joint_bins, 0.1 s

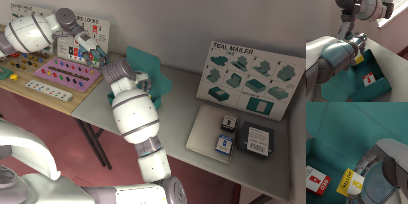R joints 41 21 -36 119 4 -101 49, 631 -76 921, 1 -1 -100, 98 -19 1, 50, tips 22 23 153, 29 93 155, 6 93 154. L joints 69 47 -53 91 114 -76 -70, 656 162 998, -5 -26 -96, 18 95 -27, 0, tips 84 -118 98, 33 -101 130, 6 -105 137. Torso joints 523. Base. Camera 110 -414 1548, 59 30 -74, 42 -90 -3

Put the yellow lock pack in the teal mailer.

123 129 127 124 125 137 129 75 128 128 128 128 128 128 128 128 128 128 128 128 128 128 128 128 0 128 128 128 128 128 128 128 128 128 128 128 128 128
